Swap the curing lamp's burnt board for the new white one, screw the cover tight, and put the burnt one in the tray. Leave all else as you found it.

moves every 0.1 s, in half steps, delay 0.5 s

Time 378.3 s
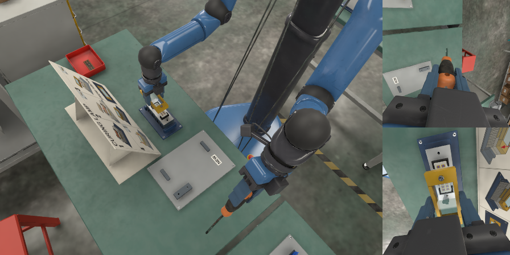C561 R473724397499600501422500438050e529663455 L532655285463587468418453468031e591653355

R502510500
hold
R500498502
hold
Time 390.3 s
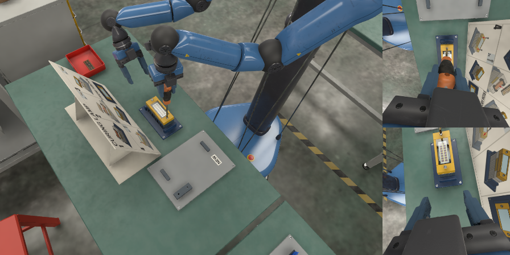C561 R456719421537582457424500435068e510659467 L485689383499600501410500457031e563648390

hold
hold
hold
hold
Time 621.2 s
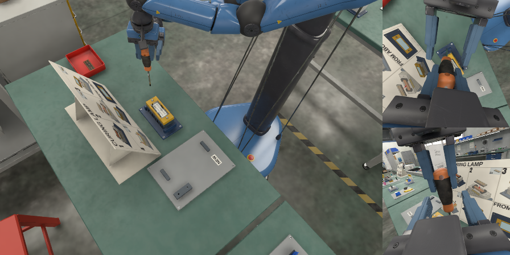C561 R466688419492501400400500508062e548668477 L466683416499600500600501492031e546629406

hold
hold
R502500500500500500494
hold
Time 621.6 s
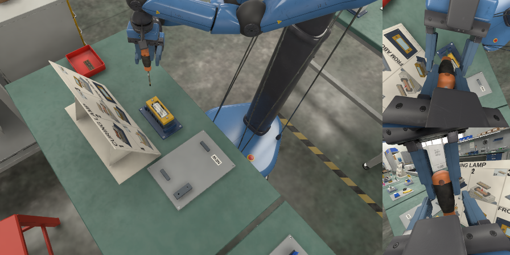C561 R466688413492501400400500508062e548668477 L466683416499600500600501492031e546629406

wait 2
R500498500500500500494
hold
R500500500500500500494
hold
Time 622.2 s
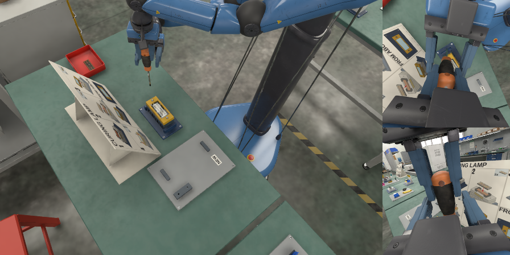C561 R466688413492501400400500508061e548668477 L466683416499600500600501492031e546629406

R502498500500500500494
hold
R500500500500500500494
R500500500
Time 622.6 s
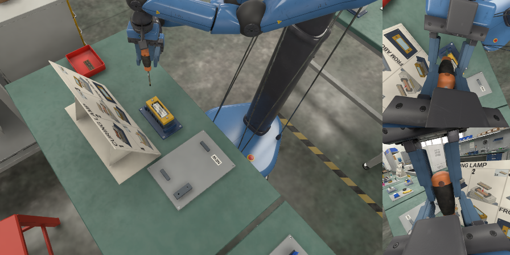C561 R466688413492501400400500508044e548668477 L466683416499600500600501492031e546629406

R502500500500500500494
hold
hold
hold
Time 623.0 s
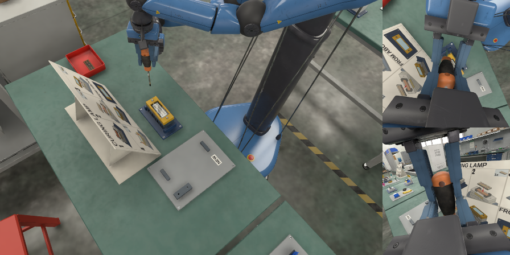C561 R466688413492501400400500508032e548668477 L466683416499600500600501492031e546629406

hold
hold
L498498500500500500531
hold
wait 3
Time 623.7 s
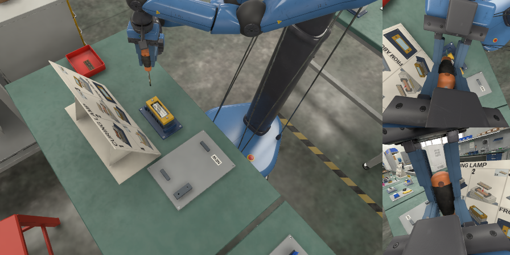C561 R466688413492501400400500508031e548668477 L466683416500600500600500492031e546629406

hold
hold
hold
L501500490
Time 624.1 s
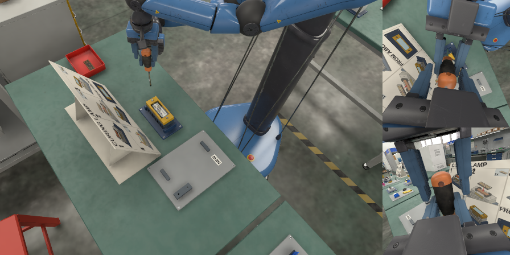C561 R466688413492501400400500508031e548668477 L466683416500600500600500492062e545628406

L501500476
L500500460
L503500450500498500503
L511500443500494500500
R500500500 L517500443500492500508
R496500506500504496500 L521500445500488500500
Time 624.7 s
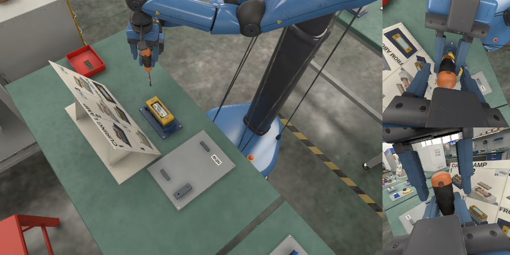C561 R466688413492501400400500508031e548668477 L466683414499600499600500492062e546629404

R491502513502510492500 L525502447500484500504
R487506517501514488500 L529502448500484500500
R483510521503516484500 L533502448500484500505
R481512525503518482500 L533502446498484500500
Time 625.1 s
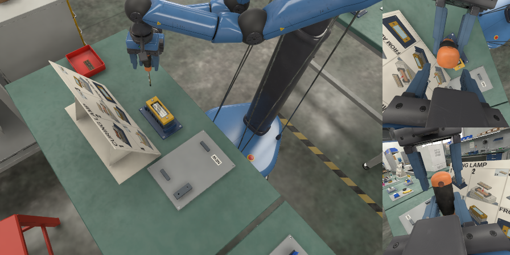C561 R466688413492501400400500508031e548668477 L468683402499600500600501496070e548632399

R479512527503522482500 L531502448498484500505
R480512529505522482500 L531500448500484498500
R480510531505520480500 L531500448500484498504
R480512531503522480500 L529500450500484500500
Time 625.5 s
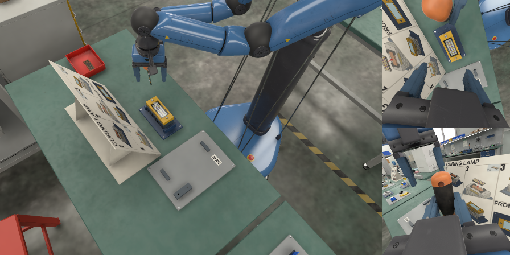C561 R463690416483503402402509517031e551668477 L474684390499600500600501508079e553639393

R478512531503522482500 L529502450500484500504
R480514531505522480500 L529502450500484500500
R478512531505522480500 L529502452500486500500
R480514531505520480500 L524502461500490500500
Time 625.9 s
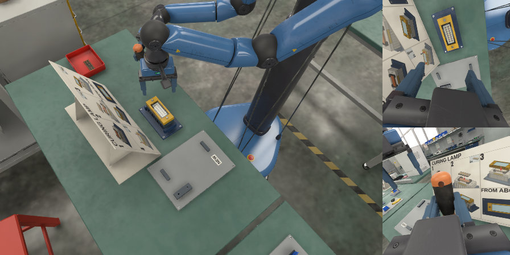C561 R458692423469510406408522533031e555668477 L481684378500600499598501520088e558644388

R480514531503520480500 L517502473500492498500
R480514531503522482500 L507500488
R480514531505522482500
R482514533505522480500
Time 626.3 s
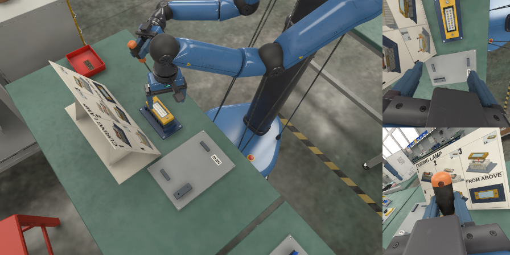C561 R454695430455519412419534548031e558668477 L487684368499600500595501532092e563647383

R482514533505522480500
R480514533505520482500
R480514531503520480500
R482514531503522480500
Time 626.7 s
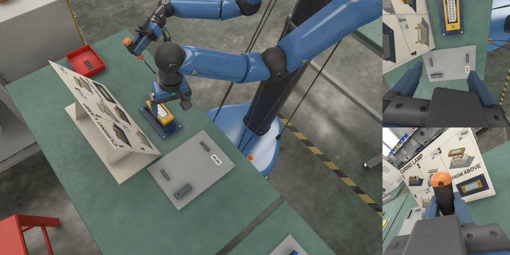C561 R449699437446529421434544561031e560668476 L490685364500600500594500535092e564648382

R482514533505522480500
R482514533505522482500
R484514531505522482500
R486514531505520480500
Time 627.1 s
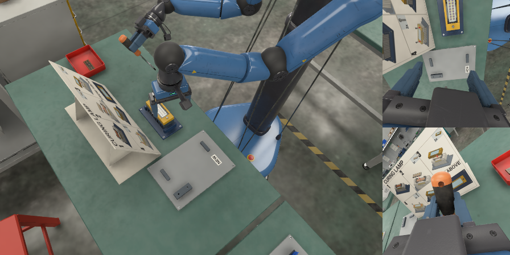C561 R445702444439540431452551572031e559668476 L490685364500600500594500535092e564648382

R484512531505520480500
R484514531503522480500
R486518531503522480500
R490520531505522480500
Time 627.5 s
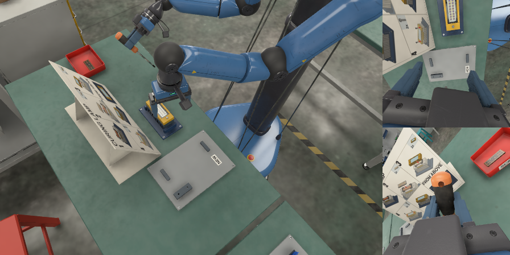C561 R441706451435551444473554580031e558668476 L489685364500600500594500535092e564648382

R494520530505520480500
R496522528505520480500
R496522528505522480500
R496522528505522480500
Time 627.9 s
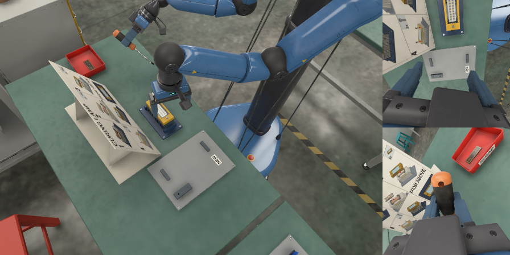C561 R437709458436563455495554584031e554668477 L489685364500600500594500535092e564648382

R496524528505520482500
R498526530505520480500
R498524530503522480500
R498522530503522480500
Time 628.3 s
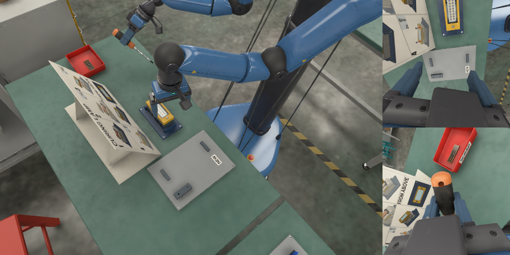C561 R436714464441574468517550585031e550668477 L489685364500600500594500535092e564648382

R498522530505520480500
R498524530505520480500
R498524530505522482500
R498522530505522480500
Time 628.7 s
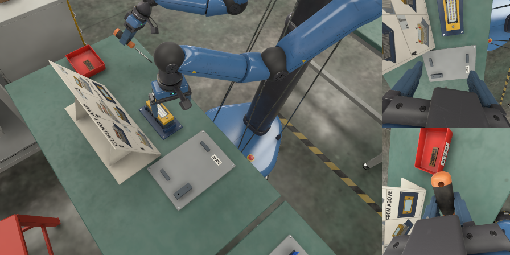C561 R435720471448583479537543582031e545668478 L489685364500600500594500535092e564648382

R498522528505520480500
R498522528505520480500
R500522528503522480500
R499522526503522480500
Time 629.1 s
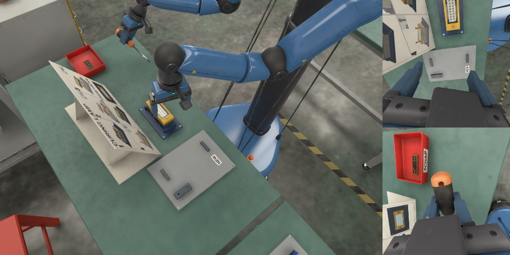C561 R434725478459591490556534576031e538668478 L489685364500600500594500535092e564648382

R499522526505520480500
R499520526505520482500
R499522526503520482500
R499524524503520482500
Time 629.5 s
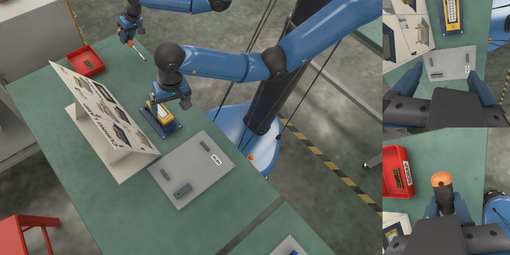C561 R434731484473596498572522566031e529666479 L489685364500600500594500535092e564648382

R501524520503518482500
R501526514503510490500
R500528508
R500526502500500500500
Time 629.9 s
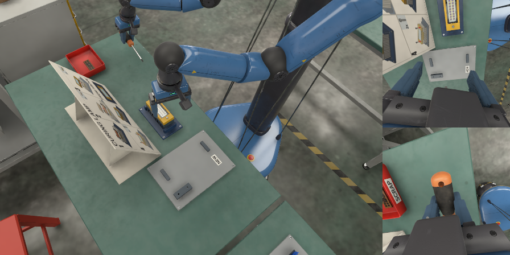C561 R433736490488599504584508554031e519663480 L489685364500600500594500535092e564648382

R500520500
hold
R500502500
hold
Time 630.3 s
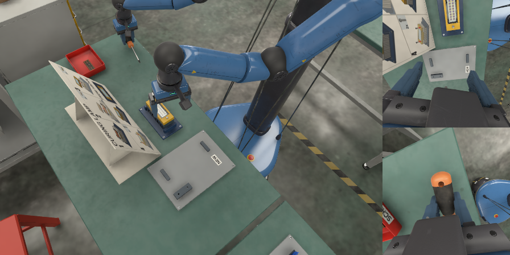C561 R433742493497600507588500547031e511660481 L489685364500600500594500535092e564648382

hold
hold
R502502500
R502506500
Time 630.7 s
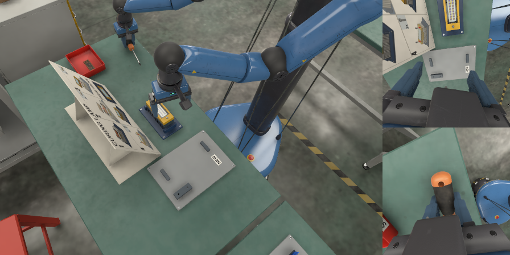C561 R433745493497600507588500547031e510659481 L489685364500600500594500535092e564648382

R500506500
R500504500
R500504500
R500504500
R500502500
hold
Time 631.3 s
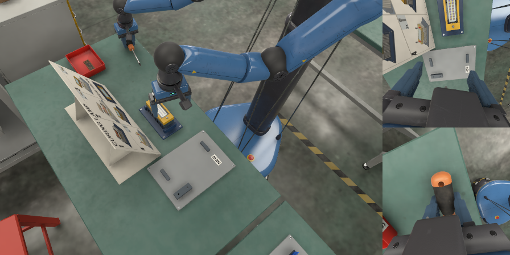C561 R434746493497600507588500547031e509659481 L489685364500600500594500535092e564648382

R500502500
R500504500
hold
hold
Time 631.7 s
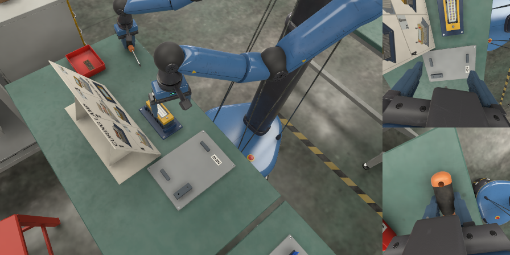C561 R433748493496600507588500547031e509658481 L489685364500600500594500535092e564648382

R502502502
hold
R502502500
hold
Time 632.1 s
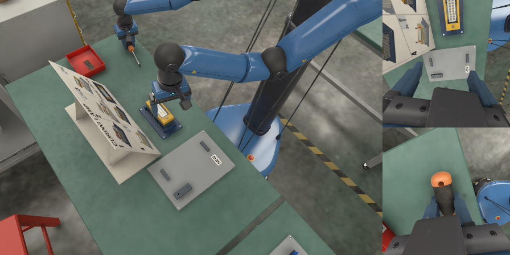C561 R433748493497600507588500547031e508658481 L489685364500600500594500535092e564648382

R500502500
R500504500
R500500500
hold
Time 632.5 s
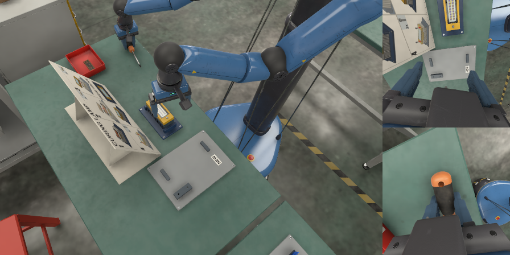C561 R433749493496600507588500547031e508658482 L490685364500600500594500535092e564648382

hold
hold
hold
hold
R500500500500500500519
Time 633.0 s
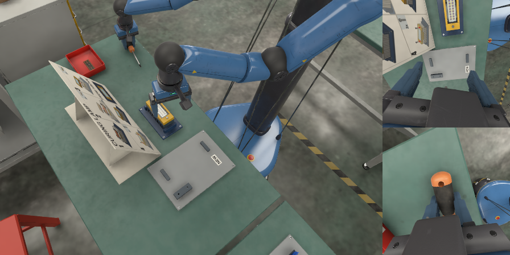C561 R433749493497600507588500547031e508658482 L490685364500600500594500535092e564648382

hold
hold
hold
R500498500
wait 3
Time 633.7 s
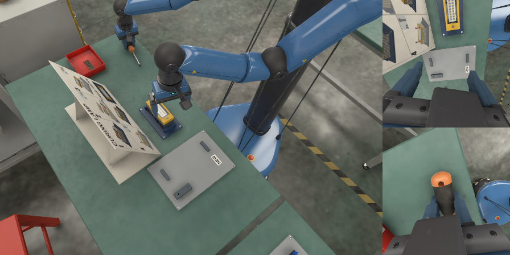C561 R433749493497600507588500547041e508658482 L490685364500600500594500535092e564648382

R500488500500500500503
R500476500500500500511
R502462500
R506450498500500500519
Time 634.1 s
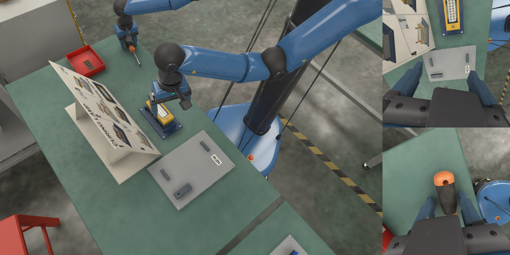C561 R433749493497600507588500547050e508658482 L489685364500600500594500535092e564648382

R508442492
R509440487500500500507
R511442483
R513442479500500500508
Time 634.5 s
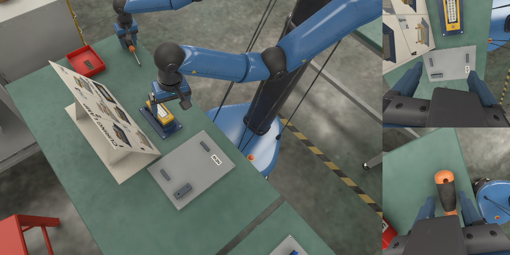C561 R433744493497600507588500547060e511659481 L489685364500600500594500535092e564648382

R513444479
R513444479500500498506
R513446481
R513448481500500500504
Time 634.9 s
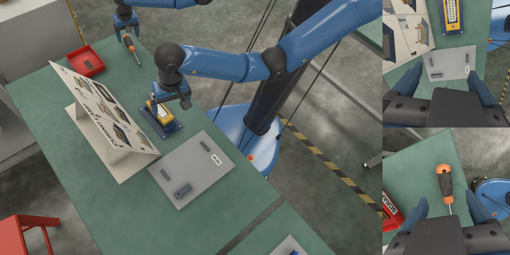C561 R435731491496600507588500547076e517662480 L490685364500600500594500535092e564648382

R509460485
R507472490
R504486496
hold
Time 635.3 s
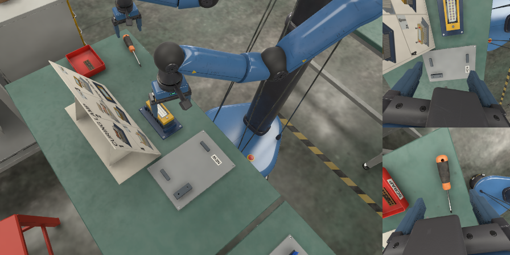C561 R438718486496600507588500547090e520663478 L489685364500600500594500535092e564648382

R500500500
hold
hold
hold
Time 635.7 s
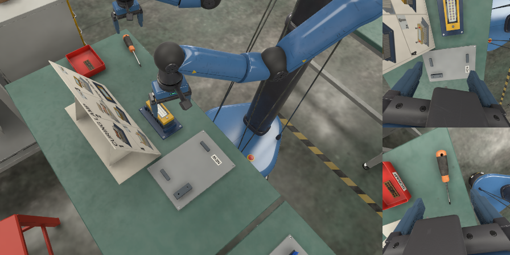C561 R440712484496600507588500547094e521664478 L490685364500600500594500535092e564648382

hold
hold
hold
hold
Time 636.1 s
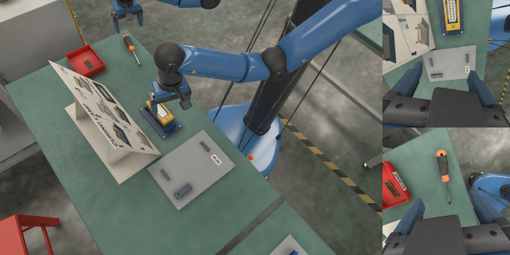C561 R440712484496600507588500547094e521664478 L489685364500600500594500535092e564648382

hold
hold
hold
hold
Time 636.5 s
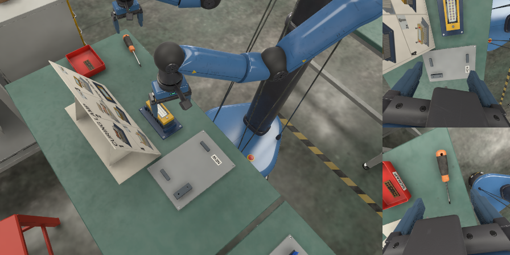C561 R440712484496600507588500547094e521664478 L490685364500600500594500535092e564648382

done
